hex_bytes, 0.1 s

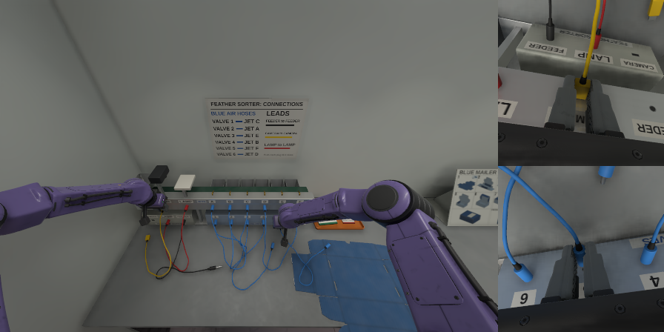R 152 726 457, -1 93 38, -100 0 -1, 13. L -388 611 473, 0 93 37, -100 0 0, 17. Base. Head 0 38. Camera 786, 0 62 79, 100 0 0

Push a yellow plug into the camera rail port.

800800800800800800FF47F2800805800800800FF3800800800800800
